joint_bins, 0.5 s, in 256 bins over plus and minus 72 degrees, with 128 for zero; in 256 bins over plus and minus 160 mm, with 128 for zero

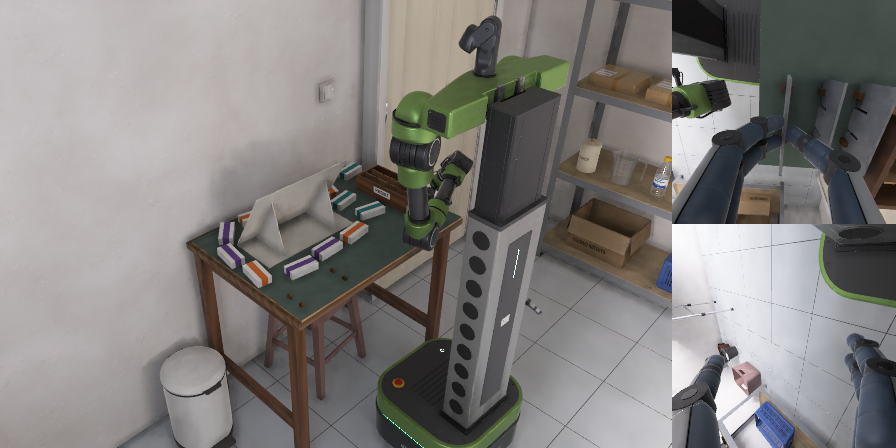R joints -17 -20 45 3 -106 2, -98 -267 542, -63 -17 -75, 73 18 -66, 126, tips 0 -75 146, 12 74 147, -12 74 147. L joints -72 11 104 -39 -99 -117, 286 -189 879, 0 0 -100, 100 5 0, 0, tips 0 9 146, 12 -8 147, -12 -8 147. Torso joints 612. Base. Camera -975 1472 2168, 62 -56 -55, -67 -74 0

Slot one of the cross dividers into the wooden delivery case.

129 128 128 127 128 128 255 128 128 128 128 128 128 128 128 128 148 133 142 143 131 114 0 128 111 117 128 142 120 128 142 120 128 128 128 128
